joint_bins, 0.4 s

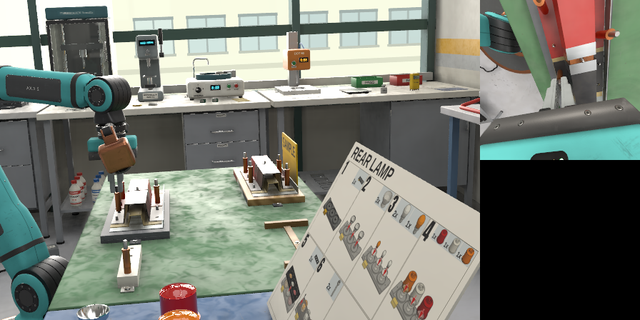R joints 14 -33 128 -1 85 59, 315 -65 88, 1 -1 -100, 96 30 0, 7. Camera 869 -1365 442, -18 96 -21, 98 18 -4

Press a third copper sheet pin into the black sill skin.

127 128 130 128 126 129 1
